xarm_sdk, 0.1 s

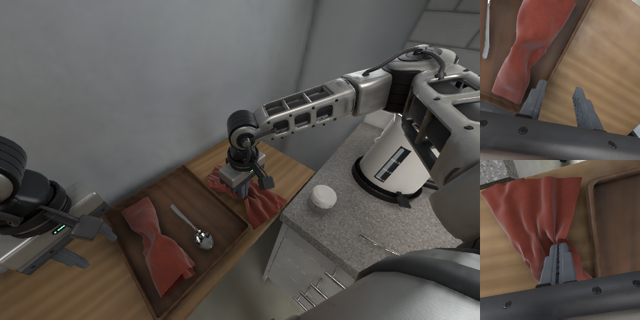R 377 -145 31, 0 0 -100, -40 92 0, 1. L 320 168 104, 0 0 -100, -62 78 0, 41. Base. Head -22 45. Camera 115 -31 442, 66 -27 -71, -37 -93 0
right.set_servo_cartesian([377.4, -144.6, 30.8, -179.8, -0.1, -156.4])
right.set_gripper_position(10)
left.set_servo_cartesian([320.0, 167.8, 103.7, 179.8, -0.1, -141.7])
left.set_gripper_position(317)
base.move(0.0, 0.0, 0.0)
head.move(-22.0, 45.0)

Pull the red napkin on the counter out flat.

right.set_servo_cartesian([382.4, -150.9, 49.8, -179.7, -0.3, -156.3])
right.set_gripper_position(11)
left.set_servo_cartesian([320.2, 167.8, 103.6, 179.8, -0.1, -141.6])
left.set_gripper_position(394)
